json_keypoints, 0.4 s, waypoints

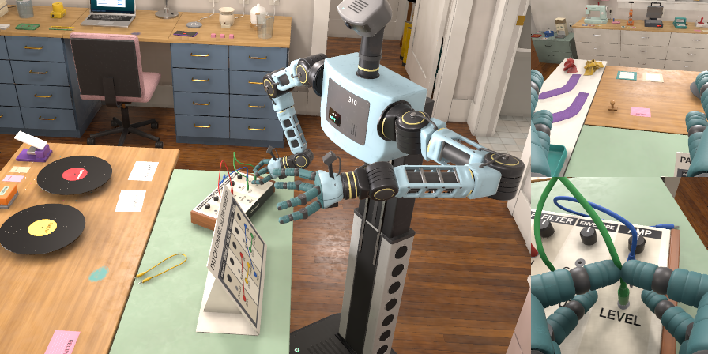R 140 -494 96, 63 -61 -49, -70 -71 -1, 0, tips 19 -6 110, 19 9 109, -19 26 131, -19 -27 131. L 544 329 631, 88 -45 -15, -45 -89 0, 112, tips 19 66 131, 19 -66 131, -19 -66 131, -19 66 131. Base. Camera 1134 1234 1374, -43 -72 -54, -86 50 2
{"right": {"points": [65.2, -420.5, 154.4, 147.4, -486.5, 96.1, 133.3, -500.8, 95.9], "thumb": [18.6, -6.5, 109.6], "index": [18.6, 8.6, 109.2], "middle": [-18.6, 26.4, 130.6], "ring": [-18.6, -26.9, 130.9]}, "left": {"points": [438.5, 383.5, 648.8, 514.1, 270.8, 630.8, 574.0, 388.1, 630.3], "thumb": [18.6, 66.1, 131.1], "index": [18.6, -66.1, 131.0], "middle": [-18.6, -66.1, 131.0], "ring": [-18.6, 66.1, 131.0]}, "base": [0.0, 0.0, 0.000]}

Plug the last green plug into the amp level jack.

{"right": {"points": [65.9, -419.9, 153.8, 147.0, -486.8, 95.1, 132.6, -501.4, 95.5], "thumb": [18.6, -0.7, 105.7], "index": [18.6, 0.3, 103.3], "middle": [-18.6, 25.8, 130.2], "ring": [-18.6, -27.0, 130.9]}, "left": {"points": [438.9, 382.2, 649.1, 514.6, 269.5, 631.2, 574.5, 386.8, 630.6]}}
